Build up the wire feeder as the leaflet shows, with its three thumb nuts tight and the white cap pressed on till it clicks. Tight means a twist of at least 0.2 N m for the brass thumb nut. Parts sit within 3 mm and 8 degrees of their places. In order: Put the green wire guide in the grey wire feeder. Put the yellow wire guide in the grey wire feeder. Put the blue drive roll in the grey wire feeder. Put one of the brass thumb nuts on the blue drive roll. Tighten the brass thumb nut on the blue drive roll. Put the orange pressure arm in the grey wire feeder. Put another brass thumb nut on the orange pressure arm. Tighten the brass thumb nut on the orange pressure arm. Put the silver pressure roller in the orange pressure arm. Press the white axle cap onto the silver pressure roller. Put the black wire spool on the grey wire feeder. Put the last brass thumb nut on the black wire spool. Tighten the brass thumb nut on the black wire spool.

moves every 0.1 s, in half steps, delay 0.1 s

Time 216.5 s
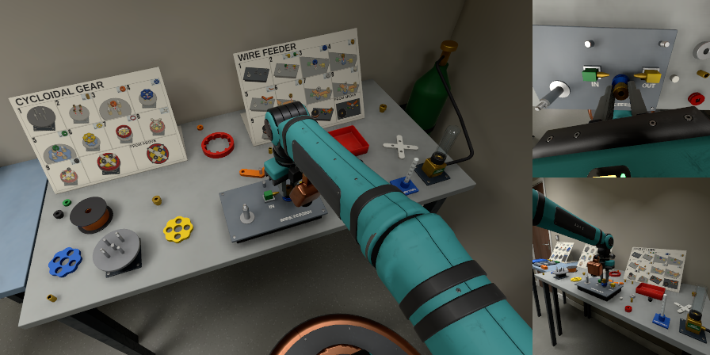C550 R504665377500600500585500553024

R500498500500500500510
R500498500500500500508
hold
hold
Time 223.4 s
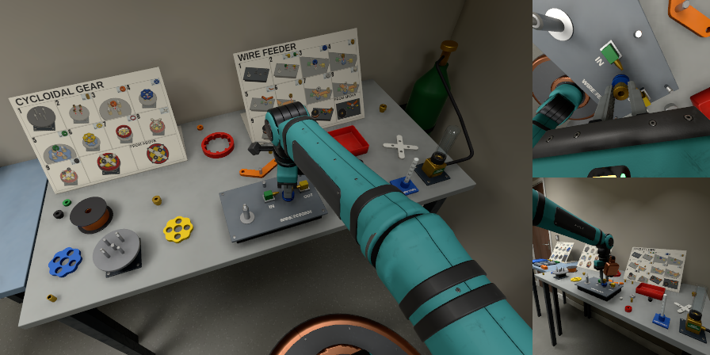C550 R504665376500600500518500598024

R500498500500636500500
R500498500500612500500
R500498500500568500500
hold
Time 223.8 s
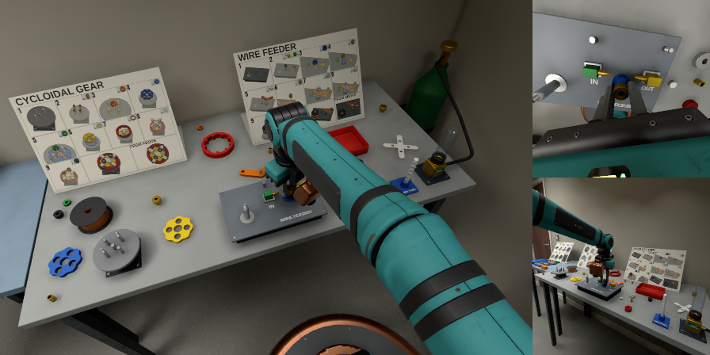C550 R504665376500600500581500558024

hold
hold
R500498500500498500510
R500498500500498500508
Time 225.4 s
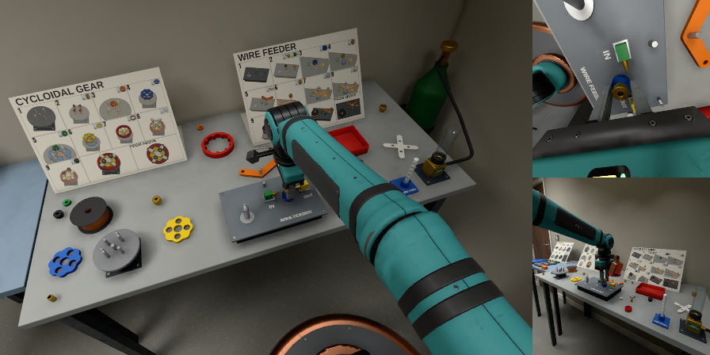C550 R504665377500600499464501593032

R500498498502362502500
R500498498500362502500
R502498498500362500500
R500498500500364500500
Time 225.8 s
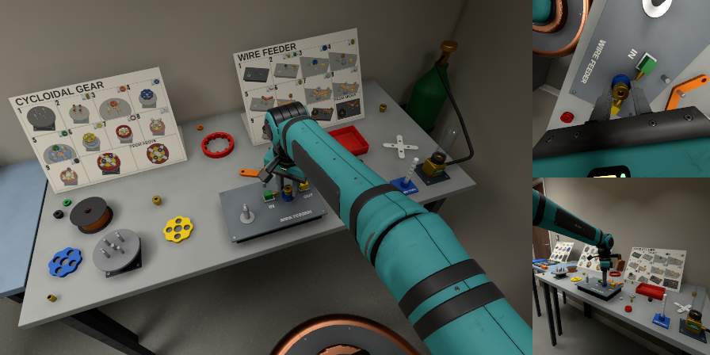C550 R504665377500600500406500535032

R502496498500364500500
R500498498500364502500
R502498498500362502500
R500498498500362502500
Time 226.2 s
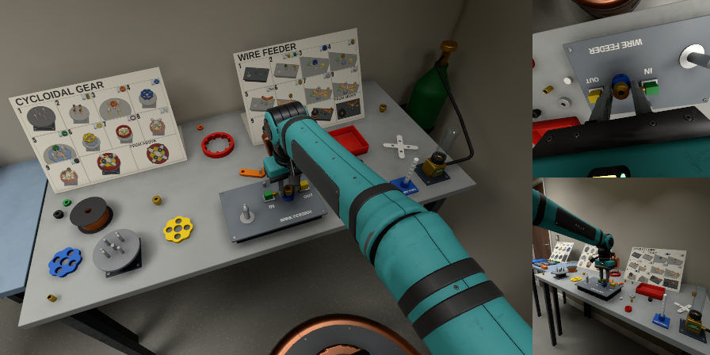C550 R504665377500600500411500455032

R500498498500362500500
R500498498500364500500
R500498498500364500500
R502498500500364502500
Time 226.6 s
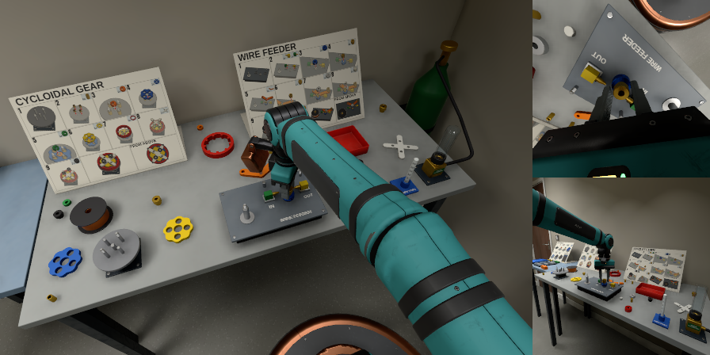C550 R504665377500600500474500403032

R502498500500362502500
R502498500500362500500
R500498498500362500500
R500498498500364500500
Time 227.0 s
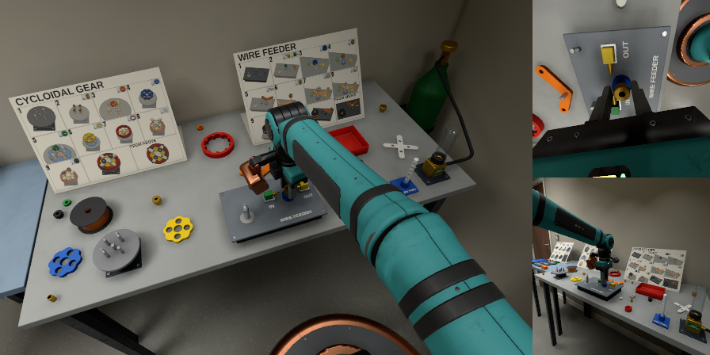C550 R505665377500600500563500423032

R500498498500364500500
R500498498500364500500
R500498498500370500500
R500498498500410500500
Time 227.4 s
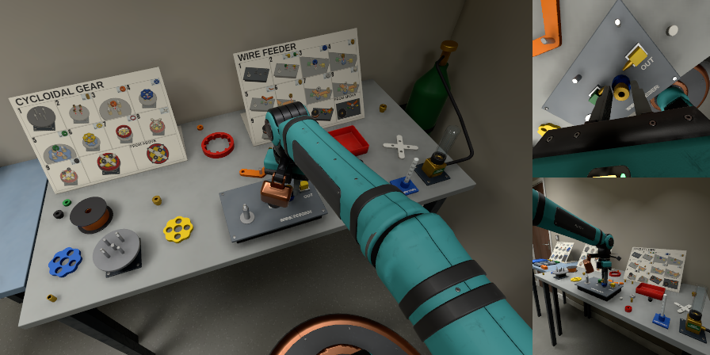C550 R504665377500600500600500494032

R500498498500454500500
hold
hold
hold
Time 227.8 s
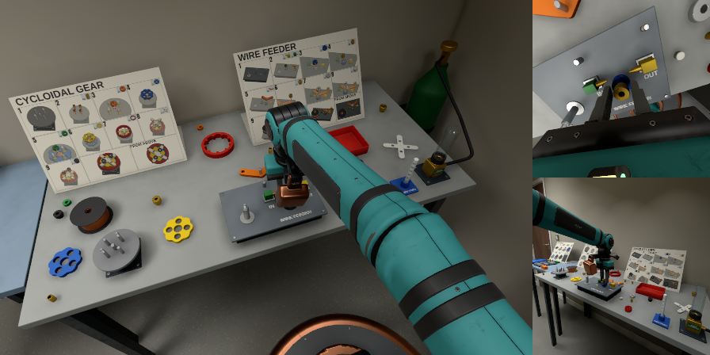C550 R504665377500600500599500514032

R502498500500500498468
hold
hold
hold
R500498498500508500500
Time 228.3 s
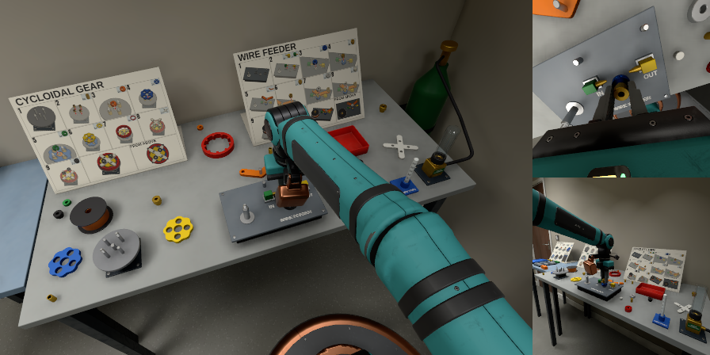C550 R504665377500600500599500514024

R500498498500544500500
R500498498500584500500
R500498498500614500500
R500498498500624500500
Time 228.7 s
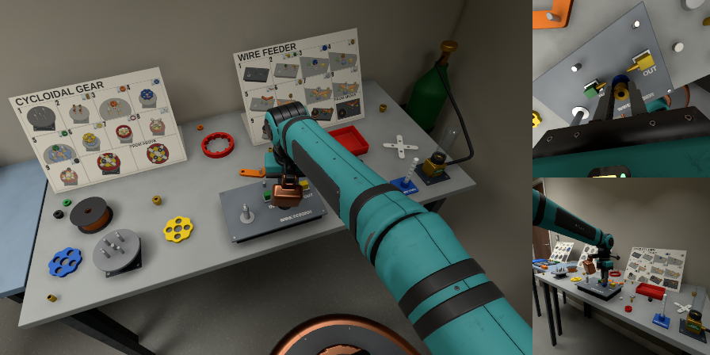C550 R505665377500600500600500493024

R500498500500626500500
R500498500500626500500
R500498500500626500500
R500498500502626500500
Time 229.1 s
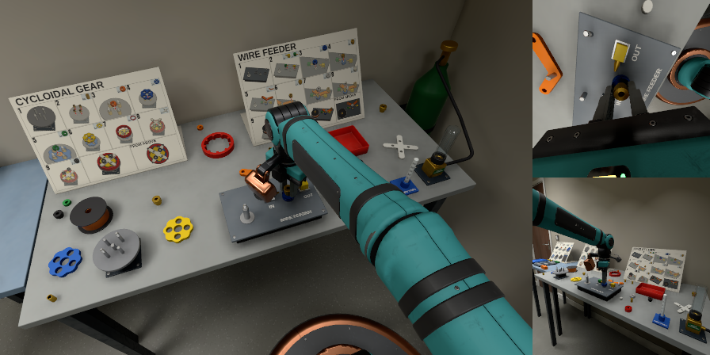C550 R505665377500600499567499426024

R498498500502626500500
R498498500502624500500
R498498500502624500500
R498498500502626500500
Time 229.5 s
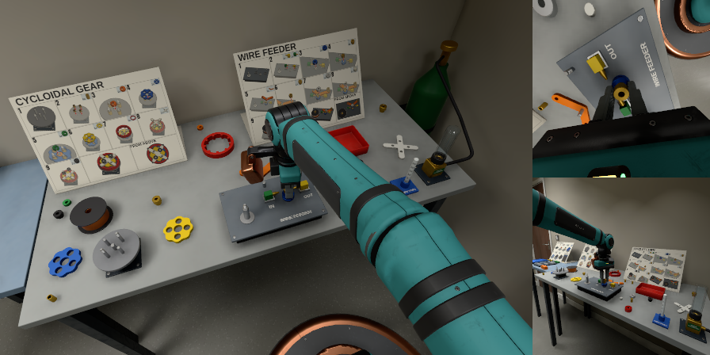C550 R505665376500600499497499400024

R498498500500626500500
R498498502500626500500
R500498502502626500500
R500498502502626498500
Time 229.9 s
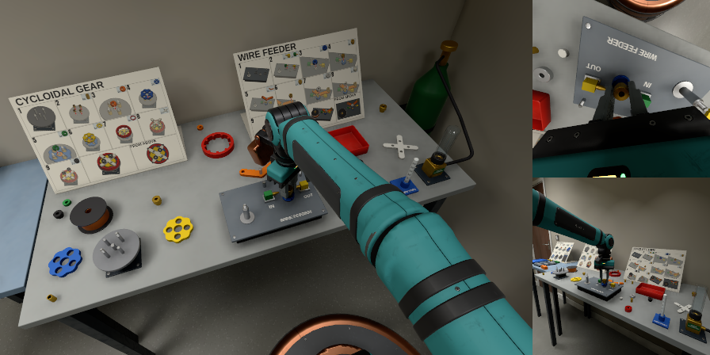C550 R505665376500600499429499430024

R500498500502626498500
R500498500502622498500
R500498500502606498500
R500498500500588500500
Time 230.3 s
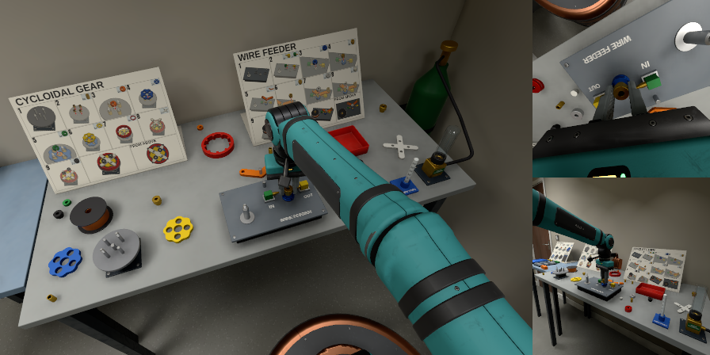C550 R504665377500600499400500499024

R500498500500574500500
R500498500500570500500
R500498498500570500500
R498498498500566500500
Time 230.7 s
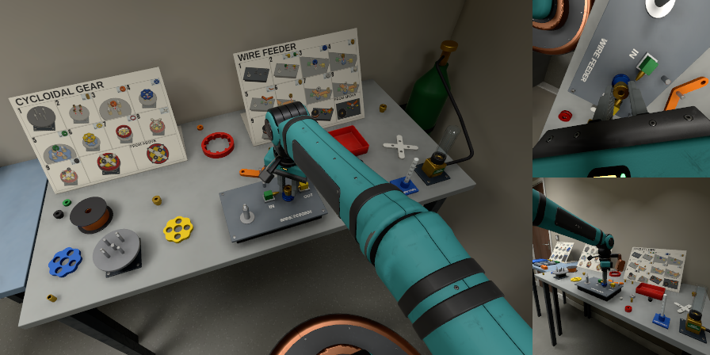C550 R505665377500600500412500547025

R498498498500546500500
hold
hold
hold
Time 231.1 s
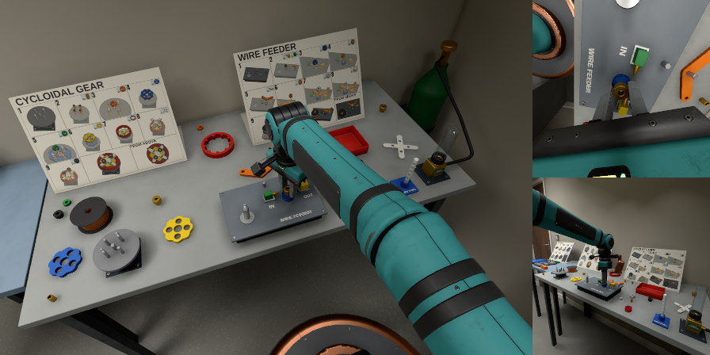C550 R505665377500600500430500571024

R498498500502516500500
R498498500502528500500
R498498498500528500500
R498498498
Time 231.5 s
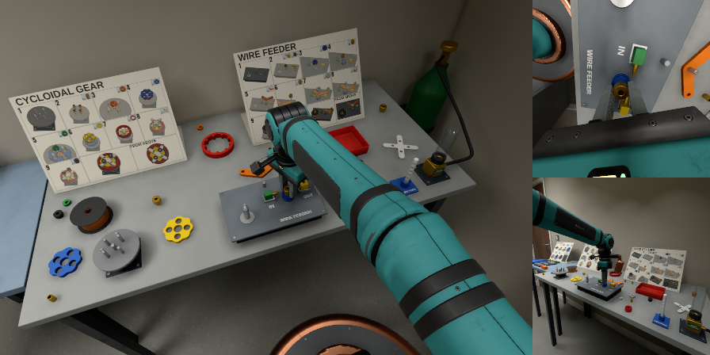C550 R505665377500600500436500576024

hold
hold
R498498498500500500510
R498498498500500500508
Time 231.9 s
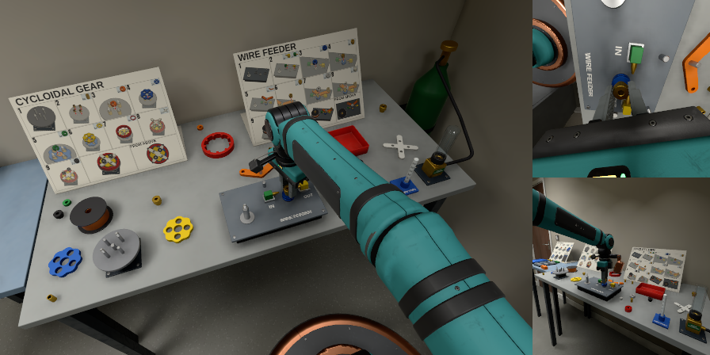C550 R505665377500600500441500580024

hold
hold
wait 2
R500476500
R500454506502500500500
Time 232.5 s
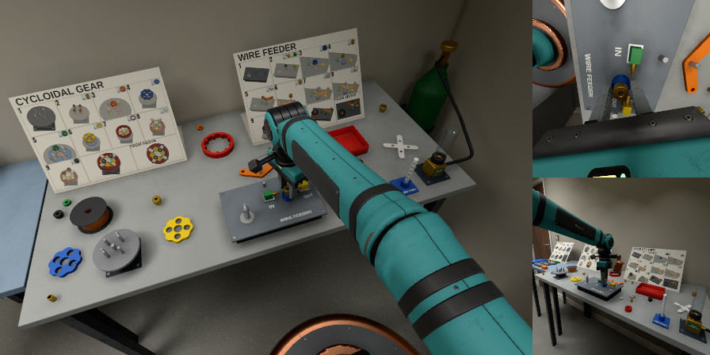C550 R504665377500600500441500580032

R492440534508496496500
R485446565514490493500
R475468599519486487500
R472490615521484485500
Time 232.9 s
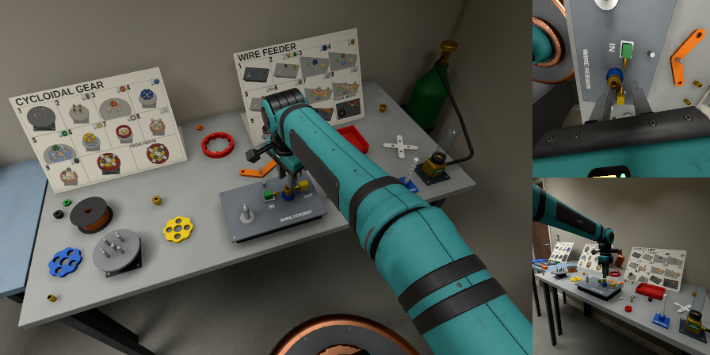C550 R503657384503600505438498578032

R470508621521484481500
R470520621521484479508
R472532617519484477500
R477544607515486477500
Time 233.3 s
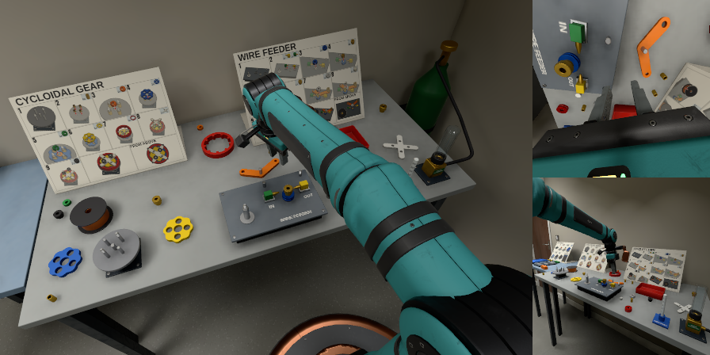C550 R498657402512598516431497573040

R482554577511490482500
R490556546507494488500
R497538516
R502518504
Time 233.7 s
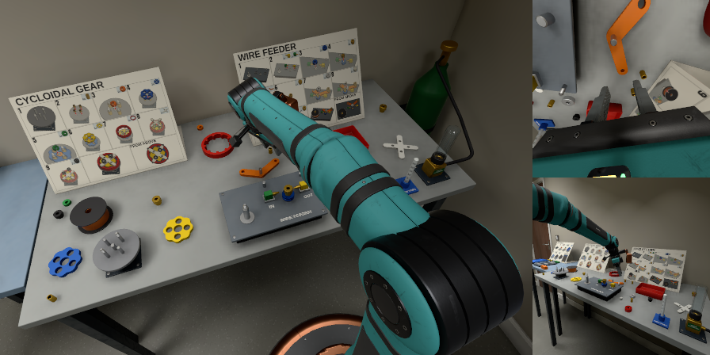C550 R495666418522595523426500568040

hold
hold
hold
R500518498
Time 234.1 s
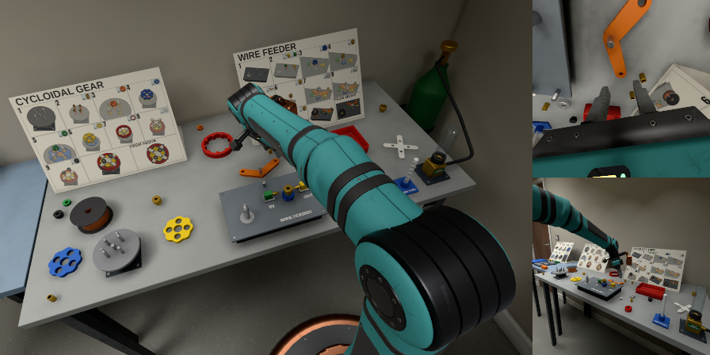C550 R495669418522595524426500567040

R498538498
R498556498
R500558498
R500550498
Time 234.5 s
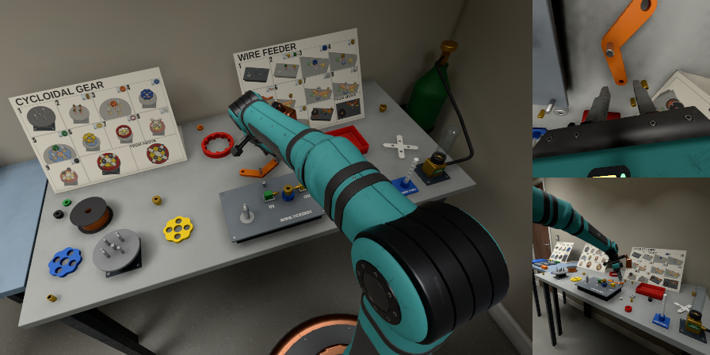C550 R494675418522595524426500567040

R500538498
R500520498
hold
hold
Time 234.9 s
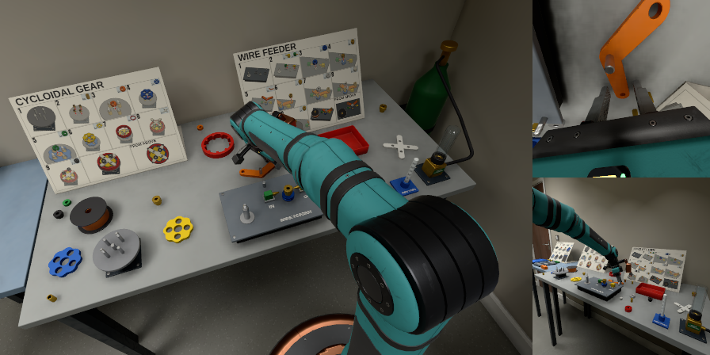C550 R494682418522595524426500567040

hold
hold
R502498498502502500460
hold
hold
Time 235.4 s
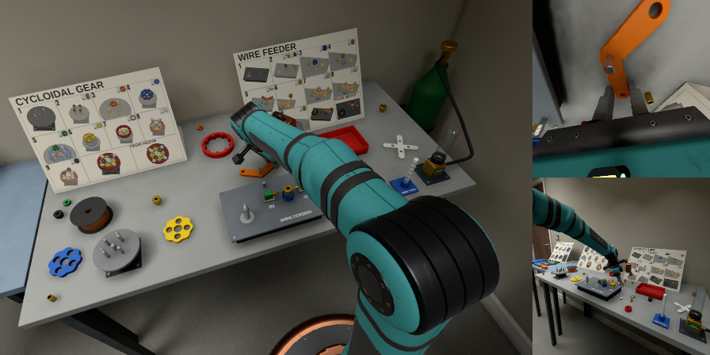C550 R494682418522594524426500568023

hold
R500498500
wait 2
R502476496
R508452490500500502500
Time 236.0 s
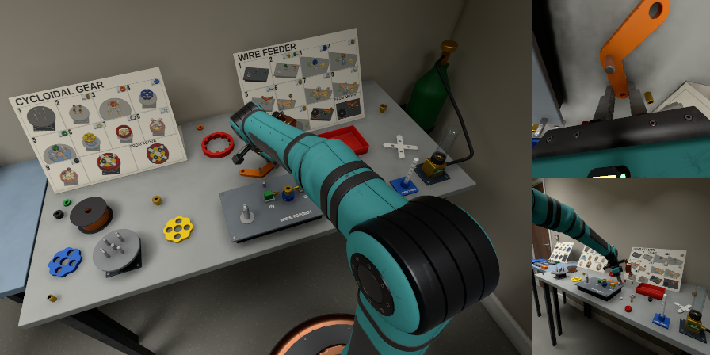C550 R494682418522594524427500568023

R521426473500502504500
R538416454500504504500
R553418434502506504500
R562428423
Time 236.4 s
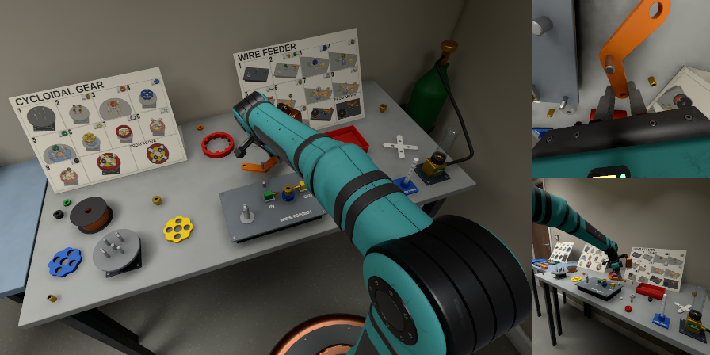C550 R498670413521595524427498569023

R566444415500504500500
R566462415498504496500
R553492432
R536518456498502496500
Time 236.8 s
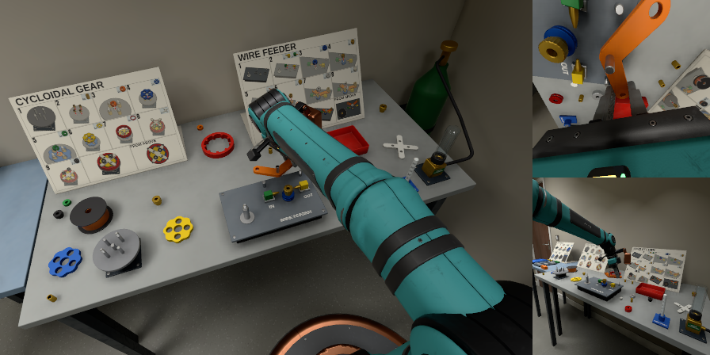C550 R510661399522595524429498571023

R517526481
R506514492498500498500
hold
hold
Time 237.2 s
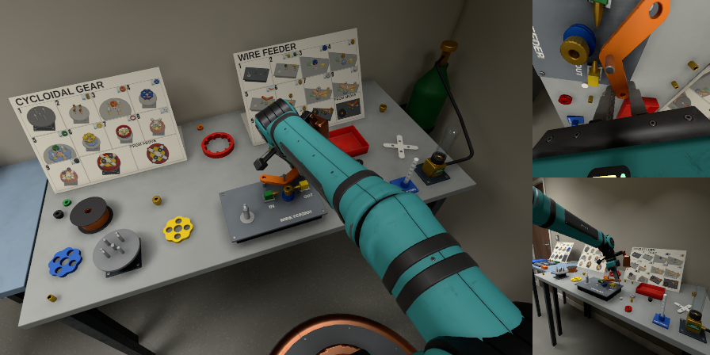C550 R513665395523594523429500571023

hold
R498502500
R498504500
R498506500
R500506498
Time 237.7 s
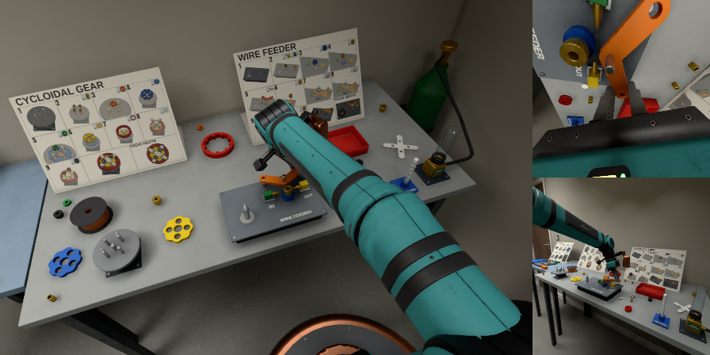C550 R512666396523594523429500571023

R500506498
R500506498
R500504498
R500504498
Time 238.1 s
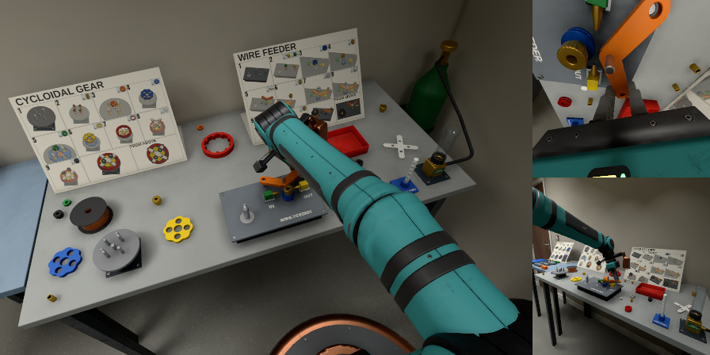C550 R512667396523594523429500571023

hold
hold
R500500500
hold
hold
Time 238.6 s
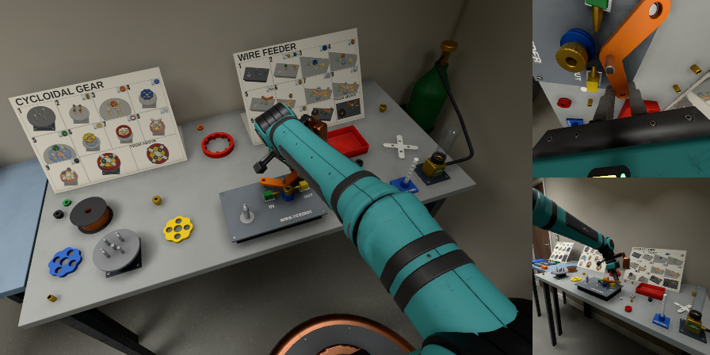C550 R512668395523594523429500571023

R500506498
R500514498
R500520498
R500520498
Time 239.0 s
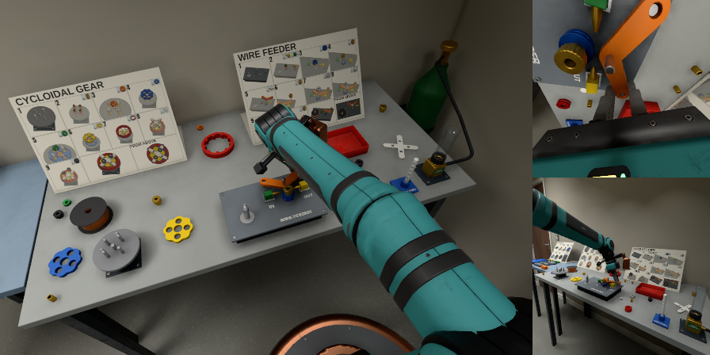C550 R512669396523594523429500571023

R500516498
R500510498
R500504500
hold
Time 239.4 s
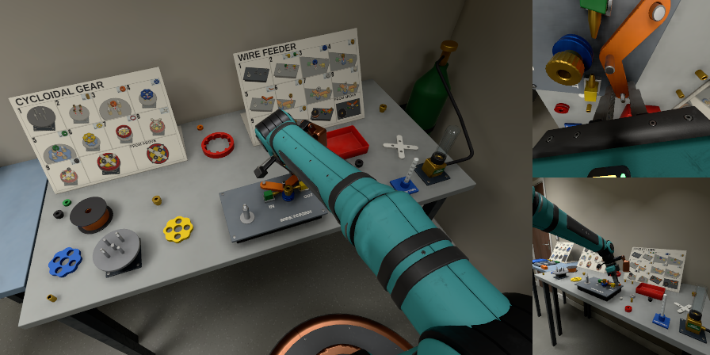C550 R512672395523594523429500571023

hold
R500502498500500500510
R500502498500500500506
hold
hold
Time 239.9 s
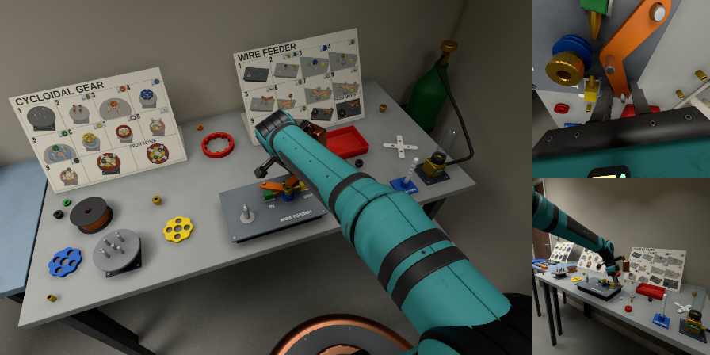C550 R512672396523594523429500571030

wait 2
R502476498
R504450500500498500500
R515422515500494504500
R531418531500488506500
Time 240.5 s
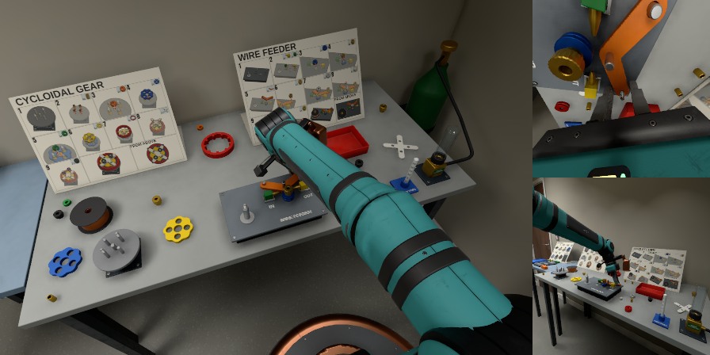C550 R512669396523594523429500570029

R553436559500480508500
R572462576502472508500
R584486588502468508500
R588496592502468506512
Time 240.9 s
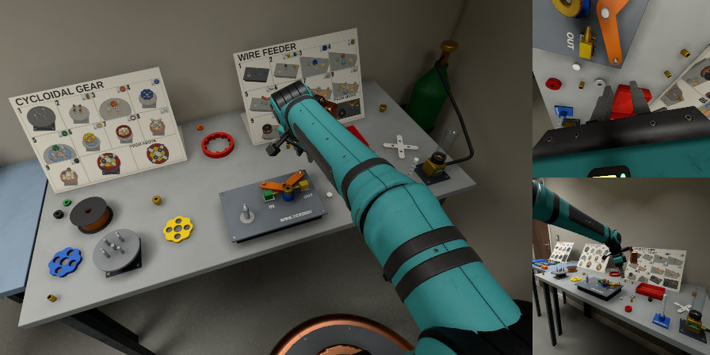C550 R520658404516595525422497562029

R590500594500468504500
R590502592500468500500
R590504592500468498500
R590504590500470496500
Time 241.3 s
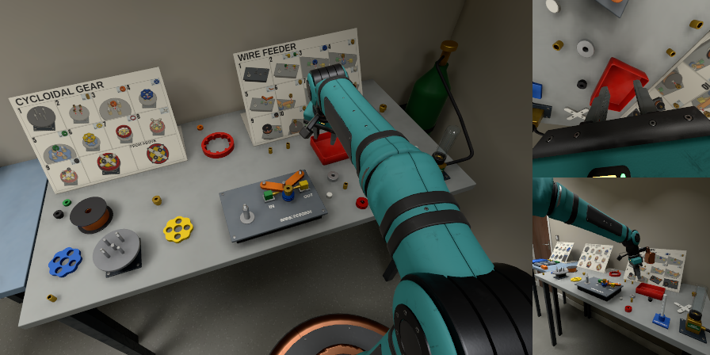C550 R535658421508596527411495546041

R590506590498470494500
R592504592496470494500
R590506592494468494500
R590506590494468494500
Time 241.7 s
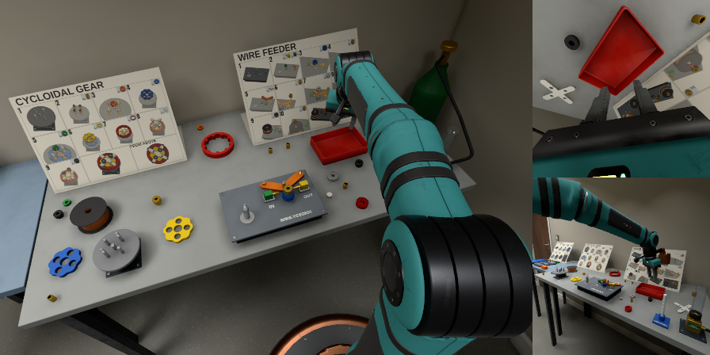C550 R551659437505596527404497528041

R590506588492470494500
R590504588490470494500
R590506588488470493500
R590508588486470495500
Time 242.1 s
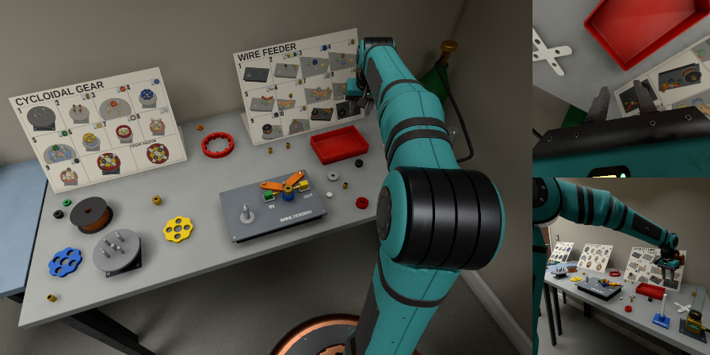C550 R567660453504597522400502510041

R590508586484470497500
R590512584480470499500
R586520580478472501500
R581532574476474501500
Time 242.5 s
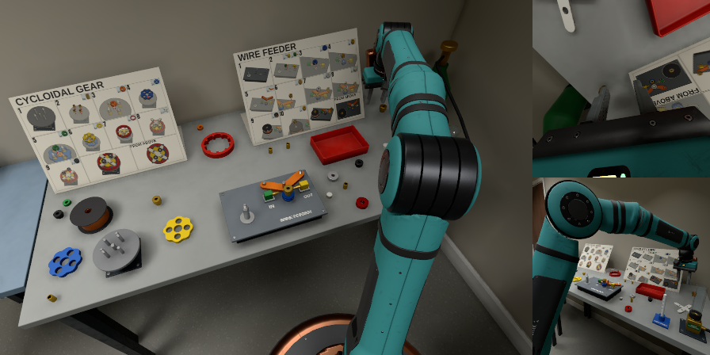C550 R585663471502599511401503488041

R561544555480482501500
R538548534488488501500
R515534513494496500500
R504514502
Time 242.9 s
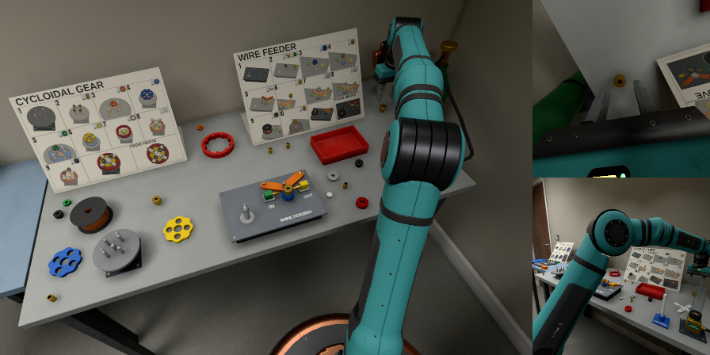C550 R595670480500600501402500478041

hold
R498498498
hold
hold
hold
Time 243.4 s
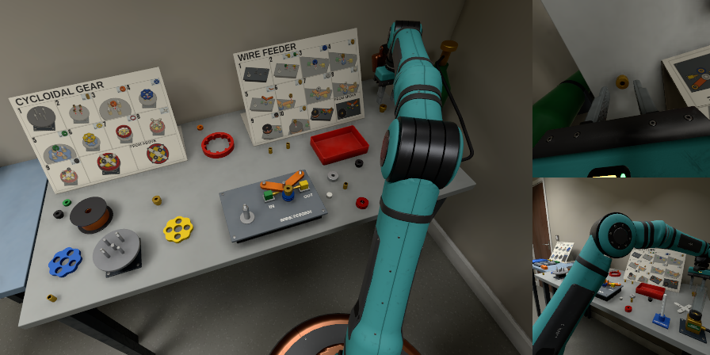C550 R596672481500600500403500477041

hold
R496494498
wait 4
R498520498500496500500
R498542500500494500500
